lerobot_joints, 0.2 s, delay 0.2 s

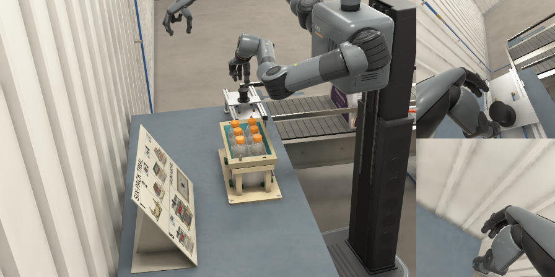R joints 71 105 -58 98 -89 68 -150, 553 -398 1241, 0 0 -100, 97 -26 0, 49, tips 16 14 124, 27 79 125, 6 80 124, -13 40 66. L joints 74 -7 -78 86 51 -57 29, 325 -358 1005, 0 0 -100, -15 99 0, 63, tips 16 -7 123, 27 -87 125, 6 -87 125, -13 -40 67. Torso joints 736. Base. Camera 864 1546 1877, -17 -85 -50, -97 24 -8
{"right_j1.pos": 71.4, "right_j2.pos": 105.5, "right_j3.pos": -57.5, "right_j4.pos": 97.5, "right_j5.pos": -89.0, "right_j6.pos": 68.0, "right_j7.pos": -150.5, "right_grip.pos": 51, "right_thumb_x.pos": 16.2, "right_thumb_y.pos": 13.9, "right_thumb_z.pos": 123.6, "right_index_x.pos": 26.5, "right_index_y.pos": 79.5, "right_index_z.pos": 125.0, "right_middle_x.pos": 5.6, "right_middle_y.pos": 79.5, "right_middle_z.pos": 124.3, "right_ring_x.pos": -13.1, "right_ring_y.pos": 40.4, "right_ring_z.pos": 66.4, "left_j1.pos": 73.5, "left_j2.pos": -7.1, "left_j3.pos": -77.8, "left_j4.pos": 86.1, "left_j5.pos": 51.5, "left_j6.pos": -57.4, "left_j7.pos": 29.0, "left_grip.pos": 65, "left_thumb_x.pos": 16.5, "left_thumb_y.pos": -7.3, "left_thumb_z.pos": 123.4, "left_index_x.pos": 27.2, "left_index_y.pos": -86.6, "left_index_z.pos": 125.0, "left_middle_x.pos": 5.6, "left_middle_y.pos": -86.6, "left_middle_z.pos": 124.9, "left_ring_x.pos": -13.1, "left_ring_y.pos": -40.3, "left_ring_z.pos": 66.6, "t1.pos": 735.7, "forward.pos": 0.0, "left.pos": 0.0, "turn_left.pos": 0.0}

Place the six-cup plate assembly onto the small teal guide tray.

{"right_j1.pos": 71.5, "right_j2.pos": 105.4, "right_j3.pos": -57.5, "right_j4.pos": 97.5, "right_j5.pos": -89.0, "right_j6.pos": 68.0, "right_j7.pos": -150.5, "right_grip.pos": 51, "right_thumb_x.pos": 16.3, "right_thumb_y.pos": 13.9, "right_thumb_z.pos": 123.6, "right_index_x.pos": 26.6, "right_index_y.pos": 79.5, "right_index_z.pos": 125.0, "right_middle_x.pos": 5.6, "right_middle_y.pos": 79.6, "right_middle_z.pos": 124.2, "right_ring_x.pos": -13.3, "right_ring_y.pos": 40.6, "right_ring_z.pos": 66.0, "left_j1.pos": 74.7, "left_j2.pos": -6.7, "left_j3.pos": -80.5, "left_j4.pos": 85.4, "left_j5.pos": 51.9, "left_j6.pos": -54.2, "left_j7.pos": 30.7, "left_grip.pos": 66, "left_thumb_x.pos": 16.6, "left_thumb_y.pos": -7.1, "left_thumb_z.pos": 123.4, "left_index_x.pos": 27.4, "left_index_y.pos": -86.8, "left_index_z.pos": 125.0, "left_middle_x.pos": 5.6, "left_middle_y.pos": -86.8, "left_middle_z.pos": 124.9, "left_ring_x.pos": -13.3, "left_ring_y.pos": -40.7, "left_ring_z.pos": 66.2, "t1.pos": 735.6, "forward.pos": 0.0, "left.pos": 0.0, "turn_left.pos": 0.0}
